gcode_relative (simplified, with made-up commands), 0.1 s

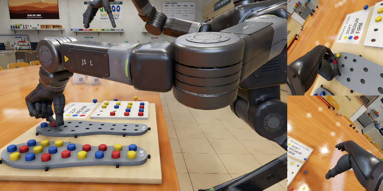R 582 -117 323, 0 0 -100, 100 0 0, 96, tips 15 -12 123, 21 106 124, 4 106 125, -13 107 122, -28 104 102. L 621 256 22, 0 0 -100, -78 63 0, 5, tips 18 -33 106, 19 -60 108, 6 -45 62, -10 -43 56, -22 -42 50. Camera 346 770 230, 6 -97 -22, -100 -6 1

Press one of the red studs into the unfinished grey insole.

T2 G91 G1 X0.2 Y-0.7 Z-2.1 A0.0 B0.0 C0.0 S0.0
